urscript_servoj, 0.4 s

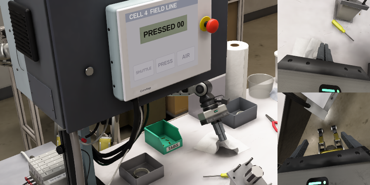R joints 117 13 -81 95 -62 101 -93, 341 11 216, 0 0 -100, 0 -100 0, 110. L joints 87 30 74 45 -59 -71 -32, 487 731 87, 41 38 -83, 67 -74 -2, 2. Torso joints 387. Camera 2001 717 1033, -88 -18 -44, -17 98 -6
servoj([2.0446, 0.2227, -1.4115, 1.6597, -1.0776, 1.7710, -1.6160]) # right
rq_move(0) # right
servoj([1.5168, 0.5170, 1.2910, 0.7796, -1.0225, -1.2314, -0.5651]) # left
rq_move(250) # left
set_torso([0.387])

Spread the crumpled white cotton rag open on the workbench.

servoj([1.4566, 0.5147, 1.3232, 0.6738, -0.9942, -1.2311, -0.5717]) # left
rq_move(255) # left
